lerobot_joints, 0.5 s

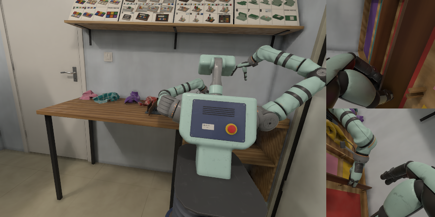R joints 32 132 36 107 152 -68 13, 484 -193 1104, 34 0 -94, 61 76 22, 81, tips 13 -10 103, 18 89 104, 3 90 105. L joints 106 39 -51 84 99 -71 -17, 669 -54 879, 51 -8 -86, 6 100 -5, 1, tips 13 -31 104, 18 -45 106, 4 -45 105. Torso joints 54. Base. Camera -661 153 1158, 96 12 -27, 14 -99 6
{"right_j1.pos": 32.0, "right_j2.pos": 131.8, "right_j3.pos": 36.3, "right_j4.pos": 106.7, "right_j5.pos": 152.2, "right_j6.pos": -68.4, "right_j7.pos": 12.5, "right_grip.pos": 100, "right_thumb_x.pos": 12.6, "right_thumb_y.pos": -10.3, "right_thumb_z.pos": 103.3, "right_index_x.pos": 17.8, "right_index_y.pos": 89.0, "right_index_z.pos": 104.3, "right_middle_x.pos": 3.4, "right_middle_y.pos": 89.5, "right_middle_z.pos": 105.3, "left_j1.pos": 105.7, "left_j2.pos": 39.1, "left_j3.pos": -51.4, "left_j4.pos": 84.5, "left_j5.pos": 99.1, "left_j6.pos": -71.3, "left_j7.pos": -16.7, "left_grip.pos": 1, "left_thumb_x.pos": 13.3, "left_thumb_y.pos": -31.3, "left_thumb_z.pos": 104.4, "left_index_x.pos": 18.2, "left_index_y.pos": -44.8, "left_index_z.pos": 105.6, "left_middle_x.pos": 3.7, "left_middle_y.pos": -45.0, "left_middle_z.pos": 105.4, "t1.pos": 54.3, "forward.pos": 0.0, "left.pos": 0.0, "turn_left.pos": 0.0}

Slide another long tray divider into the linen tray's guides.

{"right_j1.pos": 32.0, "right_j2.pos": 131.8, "right_j3.pos": 36.3, "right_j4.pos": 106.7, "right_j5.pos": 152.2, "right_j6.pos": -68.4, "right_j7.pos": 12.5, "right_grip.pos": 100, "right_thumb_x.pos": 12.6, "right_thumb_y.pos": -10.2, "right_thumb_z.pos": 103.3, "right_index_x.pos": 17.8, "right_index_y.pos": 89.0, "right_index_z.pos": 104.3, "right_middle_x.pos": 3.4, "right_middle_y.pos": 89.4, "right_middle_z.pos": 105.3, "left_j1.pos": 105.4, "left_j2.pos": 39.0, "left_j3.pos": -51.4, "left_j4.pos": 84.5, "left_j5.pos": 98.6, "left_j6.pos": -70.9, "left_j7.pos": -16.4, "left_grip.pos": 0, "left_thumb_x.pos": 14.9, "left_thumb_y.pos": -43.1, "left_thumb_z.pos": 100.0, "left_index_x.pos": 17.0, "left_index_y.pos": -35.8, "left_index_z.pos": 101.9, "left_middle_x.pos": 3.9, "left_middle_y.pos": -40.7, "left_middle_z.pos": 103.3, "t1.pos": 54.3, "forward.pos": 0.0, "left.pos": 0.0, "turn_left.pos": 0.0}
